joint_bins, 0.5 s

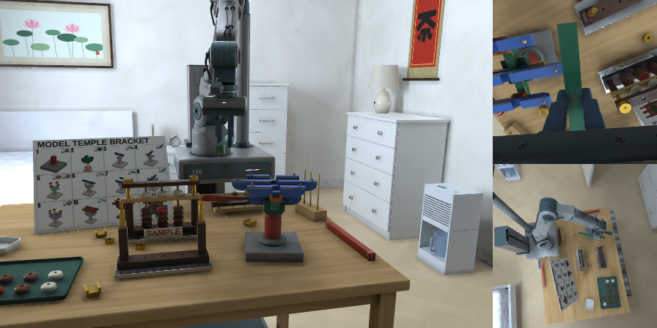R joints -21 19 -29 110 11 54 5, 507 -29 1058, -1 0 -100, -32 -95 0, 17. Torso joints 561. Base. Camera 1556 -215 1217, -95 22 -20, 23 97 1

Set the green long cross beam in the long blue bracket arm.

112 159 146 93 136 131 146 23 128 128 128 128
